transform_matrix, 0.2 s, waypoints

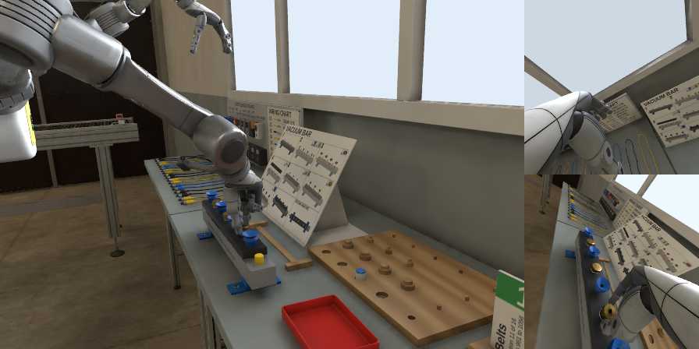R 477 -524 98, 0 0 -100, 78 62 0, 16, tips 15 27 134, 16 71 135, 7 48 68, -11 46 60. L 674 -30 506, 0 0 -100, -100 0 0, 104, tips 9 10 133, 25 -112 135, 6 -113 135, -11 -113 131. Camera 85 -1242 415, 51 82 -24, 84 -54 -5
right matrix: -0.621 0.784 0.005 0.477 0.784 0.621 0.000 -0.524 -0.003 0.004 -1.000 0.098; gripper: 0.016; thumb: 0.015 0.027 0.134; index: 0.016 0.071 0.135; middle: 0.007 0.048 0.068; ring: -0.011 0.046 0.060
left matrix: 0.000 -1.000 -0.002 0.674 -1.000 0.000 0.002 -0.030 -0.002 0.002 -1.000 0.506; gripper: 0.104; thumb: 0.009 0.010 0.133; index: 0.025 -0.112 0.135; middle: 0.006 -0.113 0.135; ring: -0.011 -0.113 0.131

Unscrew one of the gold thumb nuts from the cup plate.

right matrix: -0.621 0.784 0.004 0.476 0.784 0.621 0.001 -0.524 -0.001 0.004 -1.000 0.098; gripper: 0.022; thumb: 0.014 0.024 0.134; index: 0.016 0.075 0.135; middle: 0.007 0.047 0.075; ring: -0.011 0.045 0.066
